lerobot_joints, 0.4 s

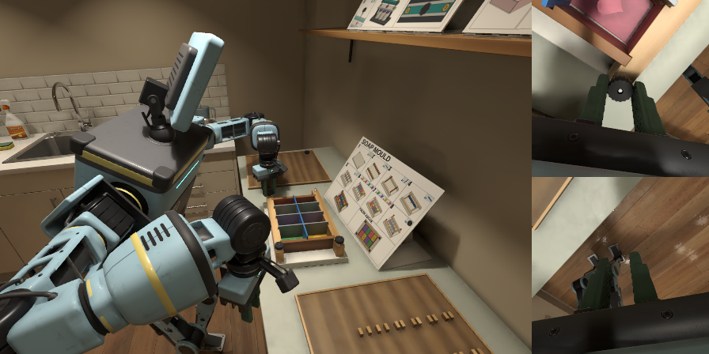R joints 152 69 -112 115 -73 96 58, 420 -360 200, 0 0 -100, -24 -97 0, 22. L joints 108 56 -81 133 89 -95 22, 371 223 89, 0 0 -100, -82 -58 0, 27. Torso joints 418. Base. Camera 519 -677 674, -15 86 -49, 99 15 -4
{"right_j1.pos": 151.8, "right_j2.pos": 69.1, "right_j3.pos": -111.7, "right_j4.pos": 115.2, "right_j5.pos": -73.3, "right_j6.pos": 96.1, "right_j7.pos": 58.5, "right_grip.pos": 20, "left_j1.pos": 108.4, "left_j2.pos": 56.4, "left_j3.pos": -80.7, "left_j4.pos": 132.9, "left_j5.pos": 89.5, "left_j6.pos": -95.1, "left_j7.pos": 21.5, "left_grip.pos": 25, "t1.pos": 418.1, "forward.pos": 0.0, "left.pos": 0.0, "turn_left.pos": 0.0}

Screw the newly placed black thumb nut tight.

{"right_j1.pos": 151.7, "right_j2.pos": 69.1, "right_j3.pos": -111.8, "right_j4.pos": 115.2, "right_j5.pos": -73.3, "right_j6.pos": 96.1, "right_j7.pos": 58.5, "right_grip.pos": 20, "left_j1.pos": 108.5, "left_j2.pos": 56.1, "left_j3.pos": -80.9, "left_j4.pos": 133.0, "left_j5.pos": 89.2, "left_j6.pos": -95.4, "left_j7.pos": -33.1, "left_grip.pos": 0, "t1.pos": 418.5, "forward.pos": 0.0, "left.pos": 0.0, "turn_left.pos": 0.0}
